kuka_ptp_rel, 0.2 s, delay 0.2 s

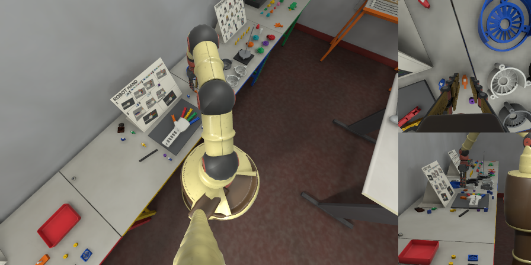R joints 41 44 29 65 0 41 -29, 552 -451 52, 0 0 -100, -22 -98 0, 28. Torso joints 255. Camera 16 139 974, 26 -31 -91, -77 -64 0

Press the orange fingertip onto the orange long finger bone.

PTP_REL {A1 -0.01, A2 0.40, A3 0.06, A4 -0.21, A5 0.00, A6 -0.25, A7 0.01}
